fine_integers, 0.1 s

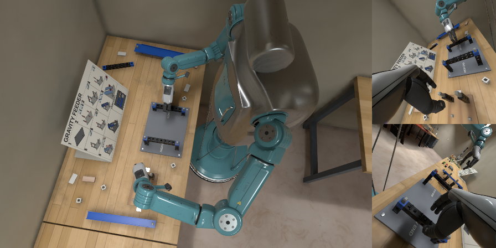R 345 -112 102, 1 1 -100, 30 95 1, 41, tips 15 18 124, 21 75 125, 4 75 125. L 487 260 209, 0 0 -100, -33 95 0, 23, tips 15 -20 124, 15 -73 126, 7 -44 74. Base. Camera 382 450 1282, -9 -35 -93, -99 12 5
34514,-11165,10176,4778,31014,189,4128,1452,1849,12419,2063,7474,12517,392,7480,12492,48698,26028,20873,5177,-30982,-3,2297,1494,-2047,12422,1540,-7329,12562,657,-4358,7415,0,0,0

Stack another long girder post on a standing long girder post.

34733,-11704,12525,6023,30829,186,4115,1464,1822,12420,2059,7468,12508,396,7398,12485,48674,26024,20892,5177,-30983,-6,2318,1504,-2022,12424,1538,-7335,12560,655,-4358,7426,15,-1,-3
